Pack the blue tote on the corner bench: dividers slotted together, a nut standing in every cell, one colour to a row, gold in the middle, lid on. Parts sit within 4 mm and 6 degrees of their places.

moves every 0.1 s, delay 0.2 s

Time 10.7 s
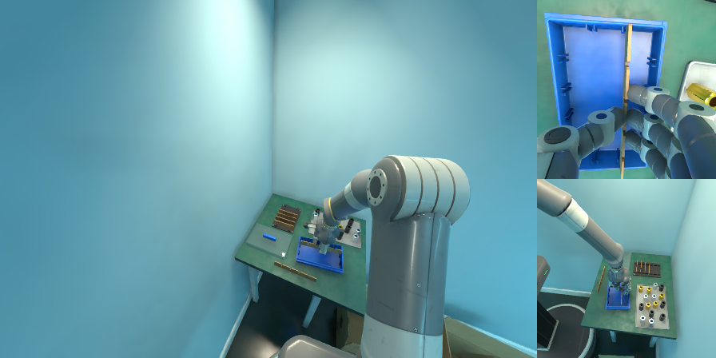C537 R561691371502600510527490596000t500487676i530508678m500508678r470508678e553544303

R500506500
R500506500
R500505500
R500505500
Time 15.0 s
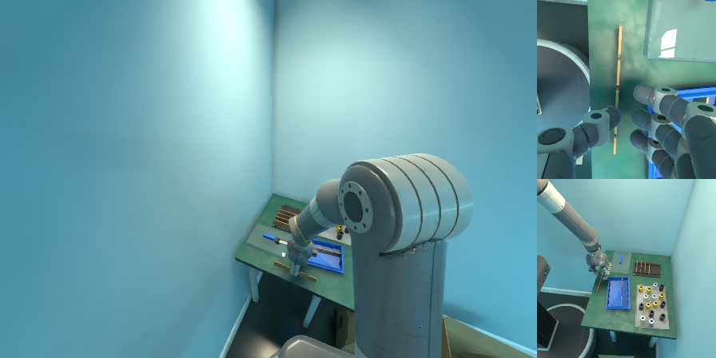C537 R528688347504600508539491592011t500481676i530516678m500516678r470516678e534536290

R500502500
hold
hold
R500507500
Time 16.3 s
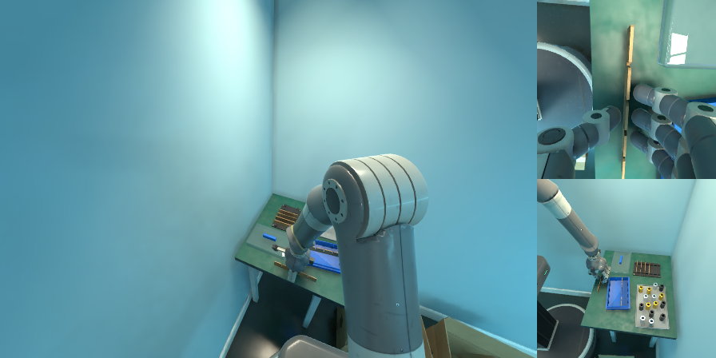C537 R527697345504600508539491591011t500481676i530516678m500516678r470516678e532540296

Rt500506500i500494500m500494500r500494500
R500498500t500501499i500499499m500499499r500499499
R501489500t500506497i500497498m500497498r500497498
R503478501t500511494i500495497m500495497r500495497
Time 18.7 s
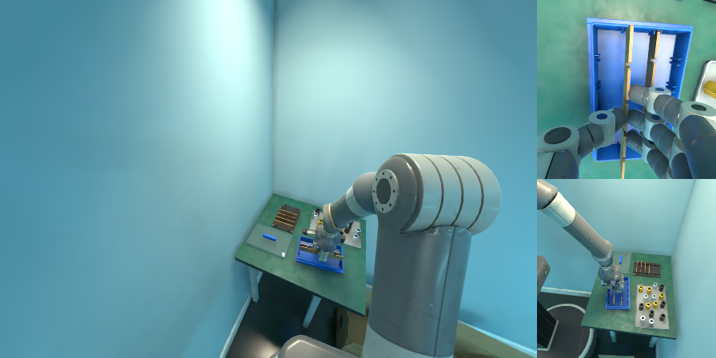C537 R558687361504599511527488596000t500488675i530510678m500509678r470509678e550538295

R500506500
R500506500
R500505500
R500505500
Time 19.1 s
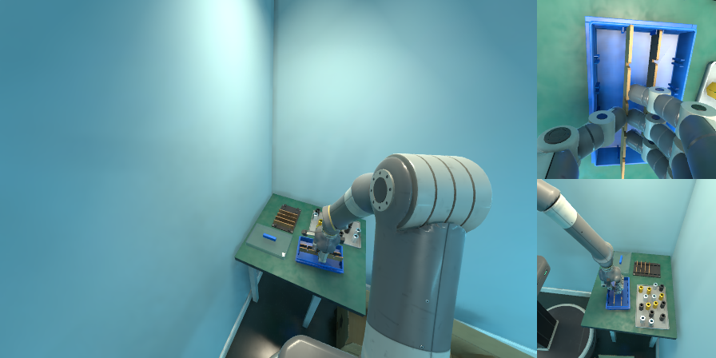C537 R558689361504599511527488596000t500488675i530510678m500509678r470509678e550540297

R500505500
R500505500
R500506499
R500506499
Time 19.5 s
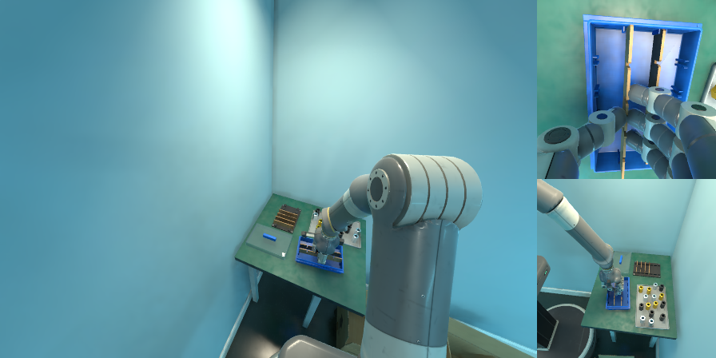C537 R558692361504599511527488596000t500488675i530510678m500509678r470509678e550541299

R501506500
R501506500
R500505500
R500505499
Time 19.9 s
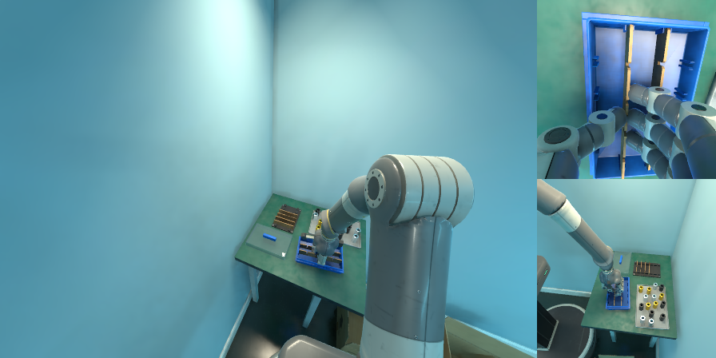C537 R558694361504599511527488596000t500488675i530510678m500509678r470509678e550542301

R500505499
R500503500
hold
hold
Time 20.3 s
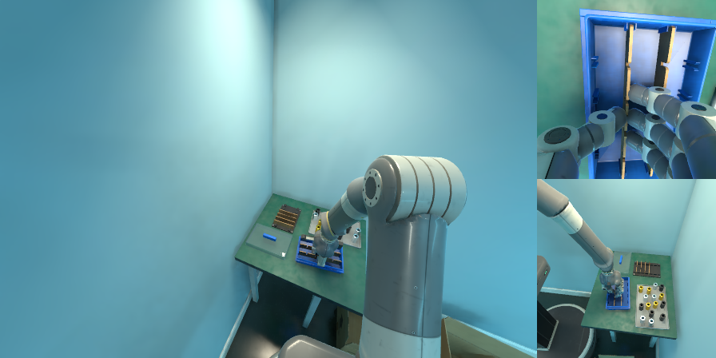C537 R558697360504599511527488596000t500488675i530509678m500509678r470509678e550543303

Rt500509497i500495498m500495498r500495498
Rt500503499i500498499m500498499r500498499
Rt500499500i500501500m500501500r500501500
R500500500t500498500i500502500m500502500r500502500
Ri500502500m500502500r500502500
hold
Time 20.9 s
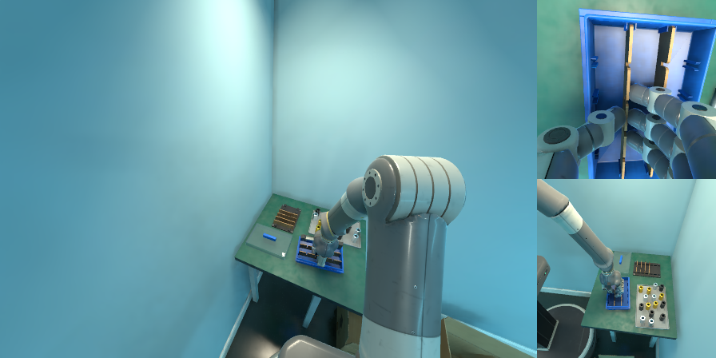C537 R558697361504599511527488596000t500487675i530511678m500511678r470511678e550543303

R500499500
R500492500
R500484500i500501500m500501500r500501500
R500479500t500499500i500502500m500502500r500502500
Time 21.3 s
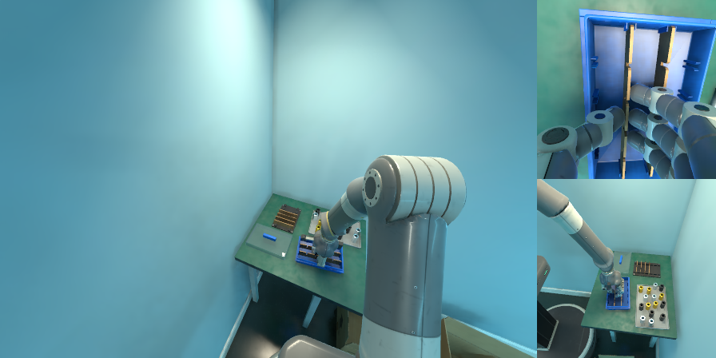C537 R558696360504599511527488596002t500486675i530512678m500512678r470512678e550543302

R500478501t500498500
R500481501
R500484501
R500491501
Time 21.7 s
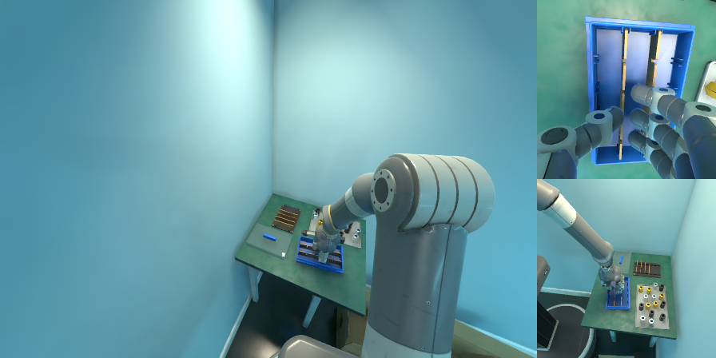C537 R558687361504599512527488596005t500485675i530514678m500514678r470514678e550539296

hold
R500500500
hold
Rt500499501i500501501r500501500
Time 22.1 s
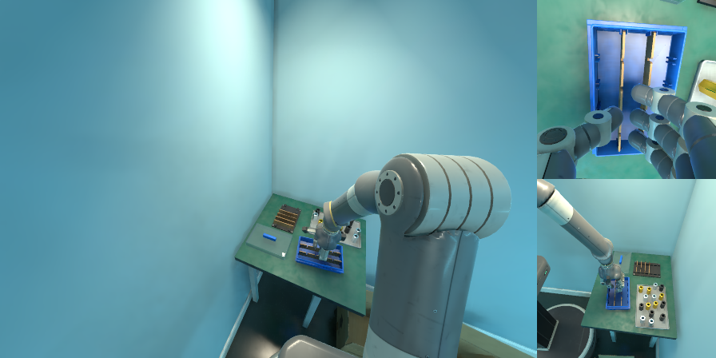C537 R558684361504599511527488596006t500484675i530514678m500514678r470514678e549537293

Rt500489505i500516505m500511504r500516505
Rt500465509i500550507m500536508r500550507
Rt500442505i500577496m500560504r500577497
Rt500436496i500583480m500562496r500583480
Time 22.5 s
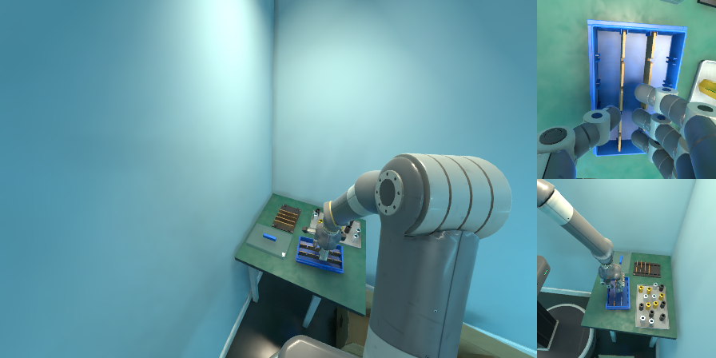C537 R558684361504599511527488596018t500479678i530523682m500520680r470523681e549537293

Rt500455493m500543492
Rt500475493i500527486r500527485
Rt500487495i500515489r500515489
Rt500492497i500512491r500510492
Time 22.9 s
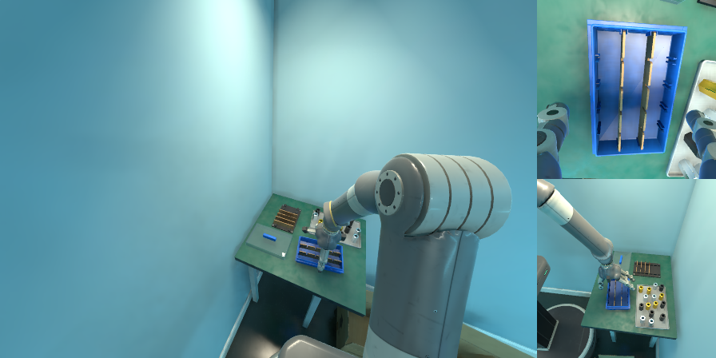C537 R558684361504599511527488596147t500416679i530611667m500586680r470611667e549537293

R500499501t500500498m500497499r500509493
R498496504t500511499m500488500
R496494508m500488500
R494493513500501500500t500510499m500489500
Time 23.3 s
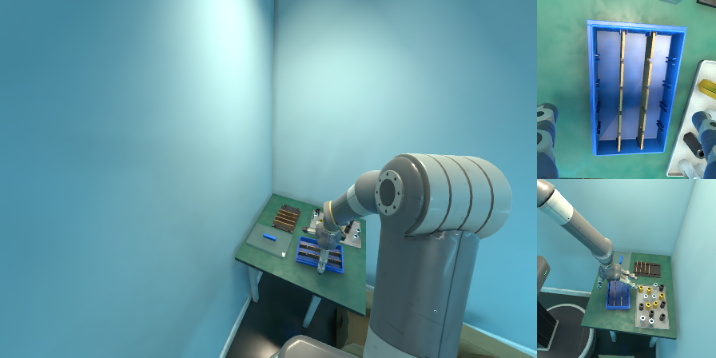C537 R558683361504599511527488596152t500410676i530625657m500587678r470623658e549537293

R492494518t500508500m500489500
R489495523500502500500t500508500m500489500
R488495528t500507500m500489500
R486496532500501501500t500507500m500489500
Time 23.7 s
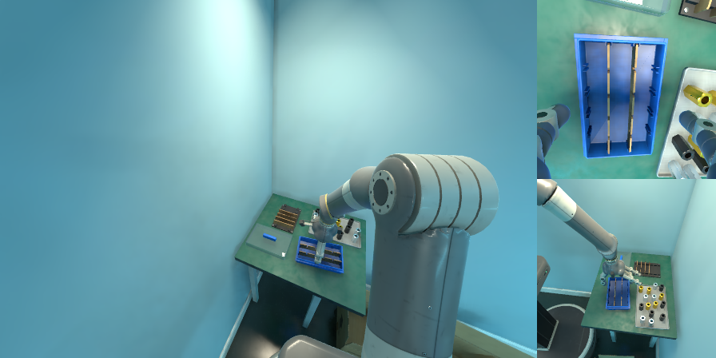C537 R554681368504599511528488595125t500423676i530625657m500571678r470625657e548538295

R485498534499502501500t500507500m500489500
R484499535499502500500t500508500m500489500
R483500536500502500500t500508500m500489500
R484501535501502500500t500509500m500488500
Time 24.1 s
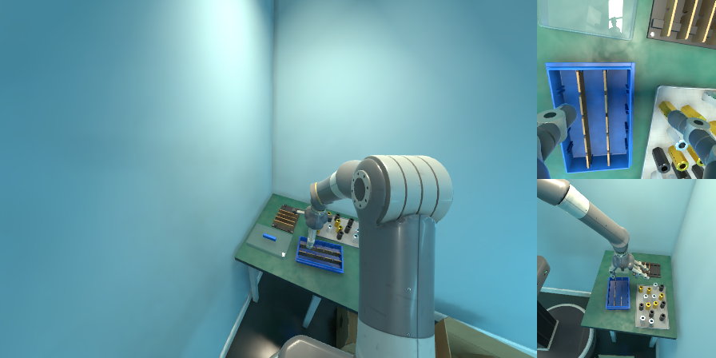C537 R548679382503599510531490594103t500431676i530625657m500558678r470625657e545543302

R485502534500502500500t500509500m500488500
R484503533500502500500t500509500m500488500
R484504533t500509500m500488500
R487505532501501500500t500509500m500488500
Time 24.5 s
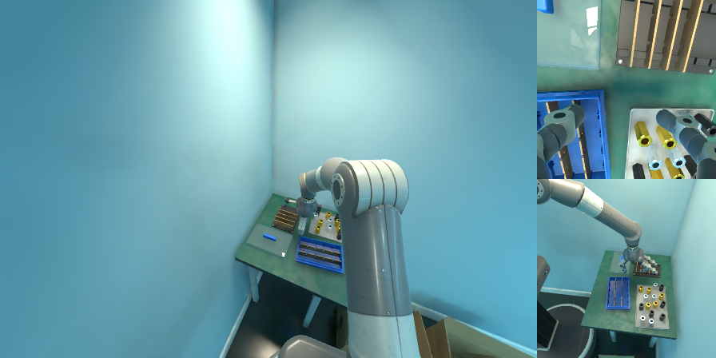C537 R541680398504600508534491594080t500440676i530625657m500544678r470625657e541551312

R489506531500502500500t500510500m500487500
R489507529500502500500t500511500m500487500
R488507526t500512500m500487500
R489506523501501500500t500512499m500489499
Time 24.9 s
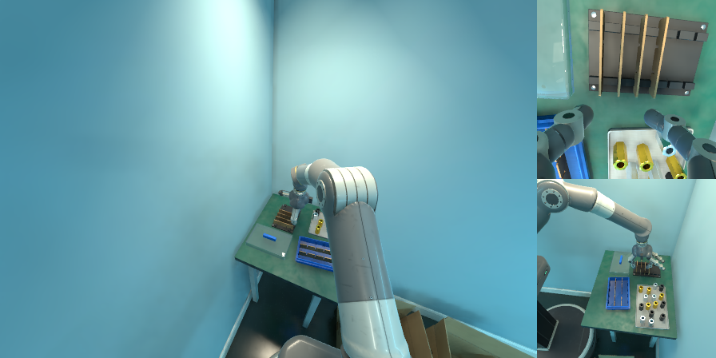C537 R535682412504600508537491593054t500451676i530625657m500529678r470625657e538561321

R491506520t500513499m500494499
R492506516501501501500t500513500m500496500
R493506513500501501500t500512500
R494506512500501500500t500512500
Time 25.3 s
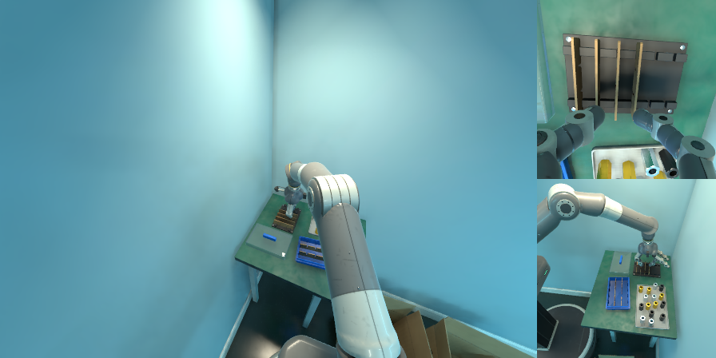C537 R530685422504600508538491592029t500465676i530625657m500517678r470625657e535571328

R495507510t500512500
R496506508t500503499i500499501m500494498r500499501
R498504506t500503500i500499500m500499500r500500501
R499502503t500503499m500497499
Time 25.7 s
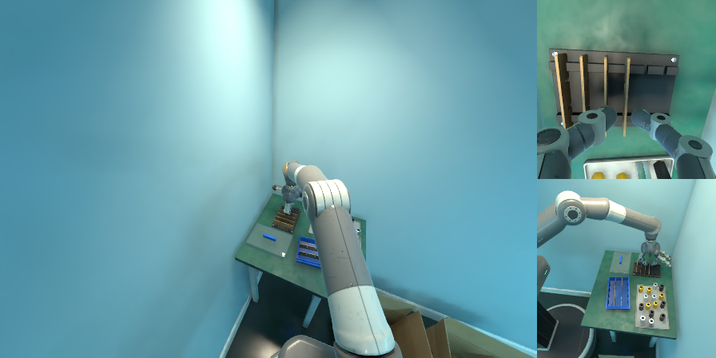C537 R528688426504600507539492592013t500478676i530625657m500516678r470625657e534579332

Rt500508498i500497503m500492497r500495504
Rt500501500i500501499m500501500r500499500
Rt500501501m500504502r500503497
R500500500500501500500m500506502r500505496
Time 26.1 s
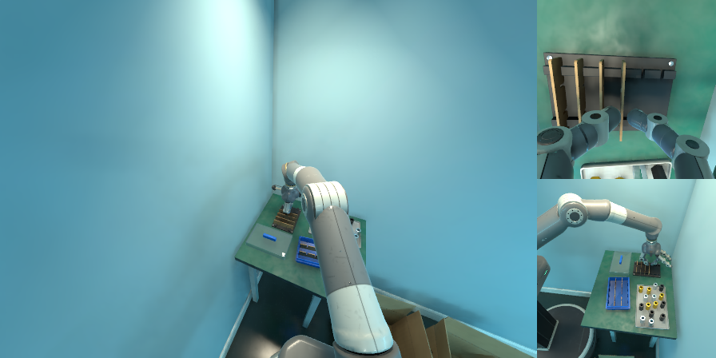C537 R527689428504600507539492592003t500483675i530624658m500509676r470620661e533581333

R500502500i500503497r500505496
R499505500i500503497r500504496
R499506500i500503497m500501500r500502498
R500505500500500501500r500502498
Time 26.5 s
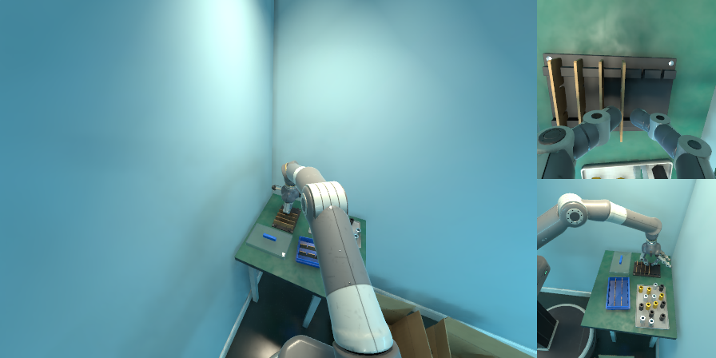C537 R527690428504600507540492591009t500482676i530619662m500515678r470623659e533581333

R500505500i500506494r500504496
R501506500
R500506500
R500506500
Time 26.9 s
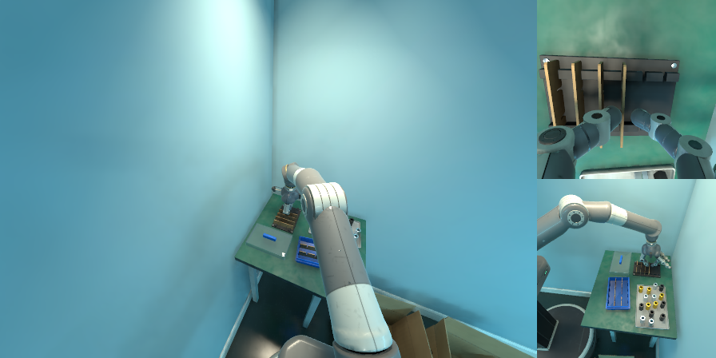C537 R527692428503600507540492591009t500482676i530618663m500515678r470622659e533582334

R501505500
R501504500
R500502500
hold
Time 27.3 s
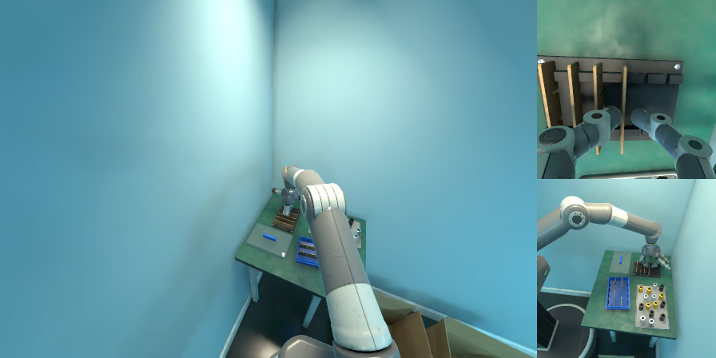C537 R527695428503600507540492591010t500482676i530619662m500515678r470622659e534584334

hold
R500500499t500502500m500498500r500502498
Rt500505500m500495500
R500500499t500505500m500495500
R500500499t500505500m500495500r500503497
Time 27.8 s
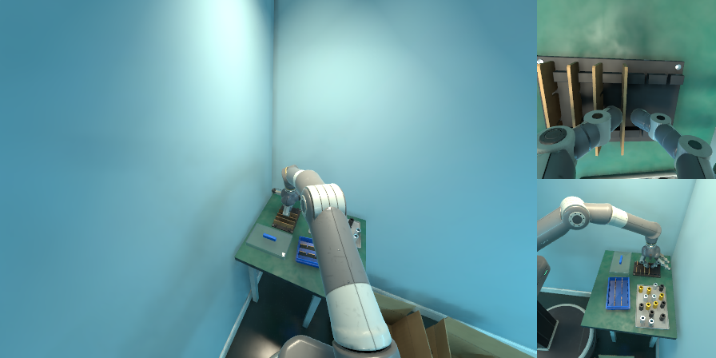C537 R527695428503600507540492591007t500483676i530619662m500515678r470622660e534584334

Rt500505500m500495500
R499498500t500503498i500505496m500494497r500503497
R499489500t500507496i500501499m500488494r500499500
R501480498500501500500t500511494i500497503m500483491r500496503
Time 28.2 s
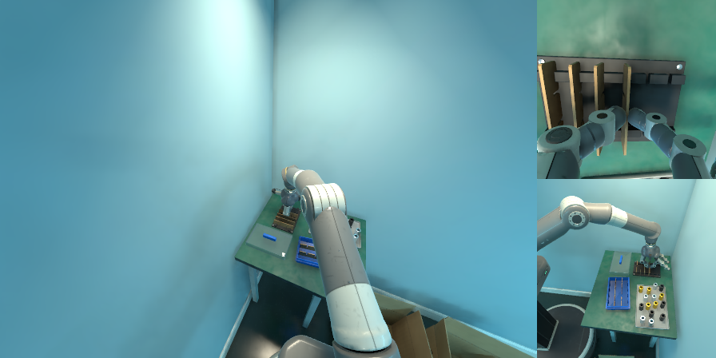C537 R527695428503600507540492591000t500488677i530619662m500511679r470620661e533584334

R508474490500507499500i500493506r500494505
R515474481500514499500i500493505r500495504
R522480469500520499500i500493505r500497502
R528487460499524498500r500497502
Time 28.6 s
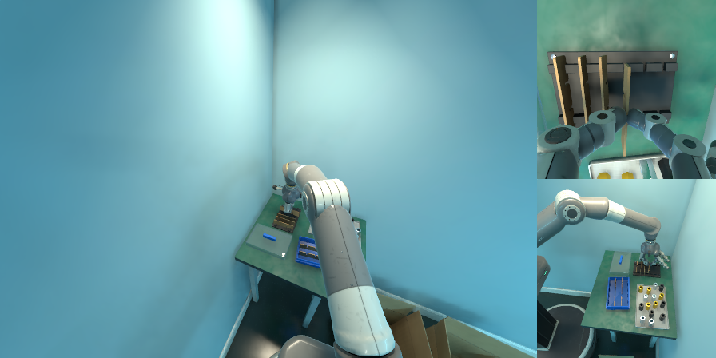C537 R529686425505600507547491588000t500488675i530615665m500509677r470612667e533578331

R530491456498526498500
R529494456498527499500i500501499r500497502
R530496456498527499500
R531497457498527498500
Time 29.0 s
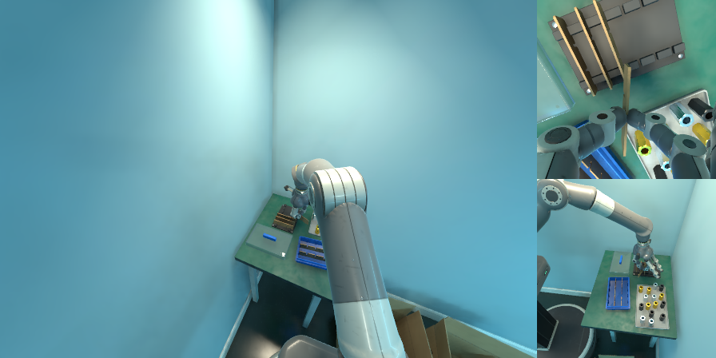C537 R541681407509600504576490565000t500488675i530606671m500509677r470609669e534562321

R530498457498527498500
R530500457498526499500
R529501459498526499500
R529502461497525499500
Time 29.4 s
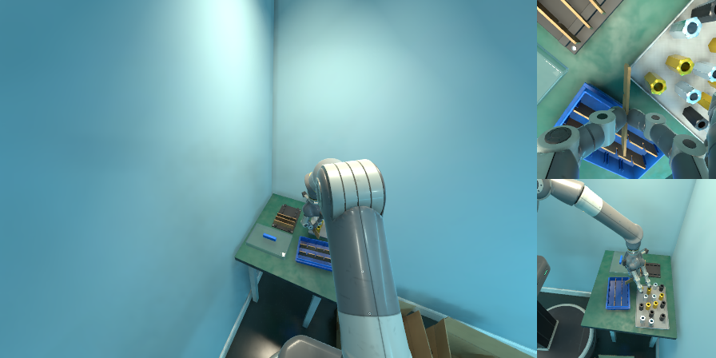C537 R554679388511599499595490529000t500488675i530603673m500509677r470607671e534552312

R526504465497521499500
R523506470498519499500
R519507475498516499500
R515508480498513500500
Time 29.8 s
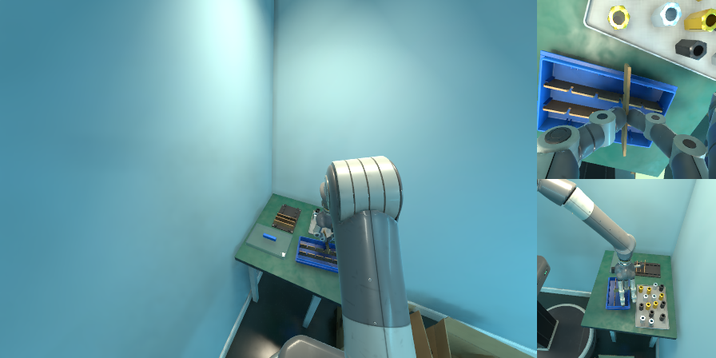C537 R567681372510599492599489493000t500488675i530603673m500509677r470607671e536547307

R511508485499510500500
R508507489499507499500
R504504494
hold
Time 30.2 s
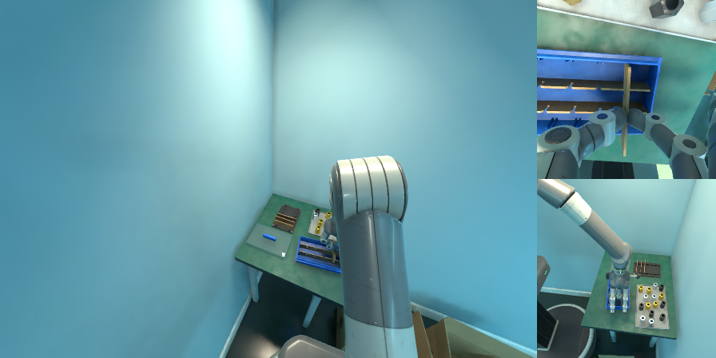C537 R573684364509599489596489475000t500488675i530603673m500509677r470607671e537547307

hold
hold
R499501500
R499502500
R500504500
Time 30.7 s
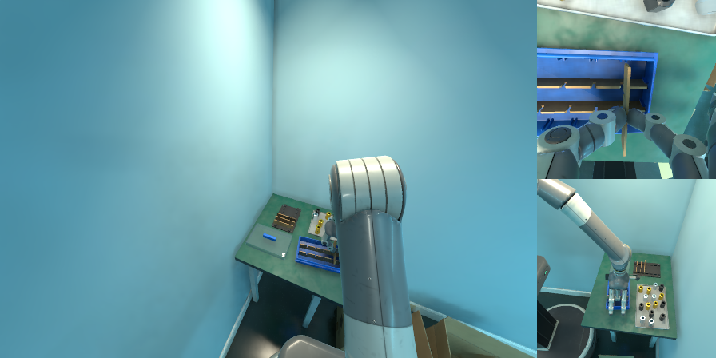C537 R573685363509599488596488474000t500488675i530603673m500509677r470607671e537547307

R500504500
R500505501
R501505502
R501505502
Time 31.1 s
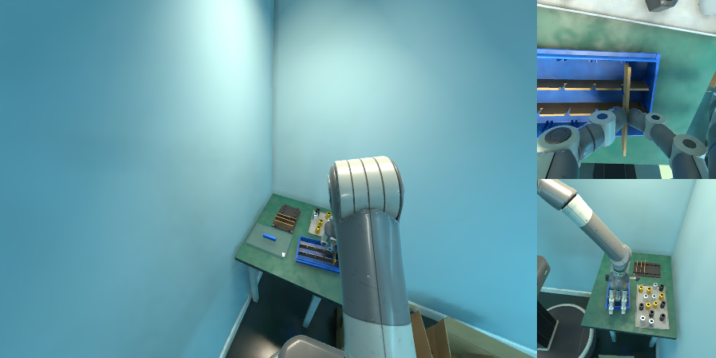C537 R573687363509599488596488474000t500488675i530603673m500509677r470607671e537548308

R500505501
R500505499502500499500
R500505498504500499500
R500504497506500499500
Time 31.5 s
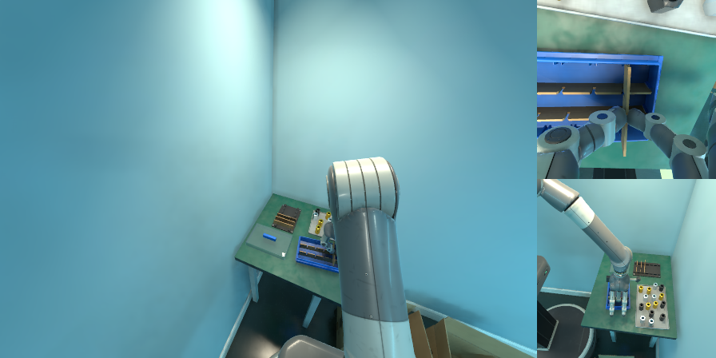C537 R573689363509599488596488474000t500488675i530603673m500509677r470607671e537549310

R500504497506500498500
R499505498504500498500
R499505499
R500506499
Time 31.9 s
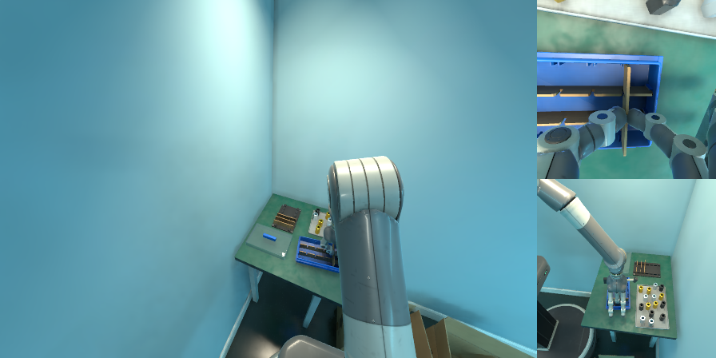C537 R573691363512599496595488473000t500488675i530603673m500509677r470607671e536547308

R501506499
R500505499
R500504500
R501505500
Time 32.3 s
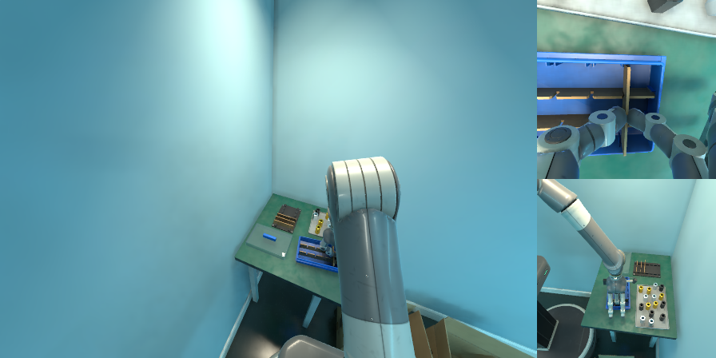C537 R573694362512599497595487473000t500488675i530603673m500509677r470607671e536548309

R500505501
R500505501
R500505500
R500504500
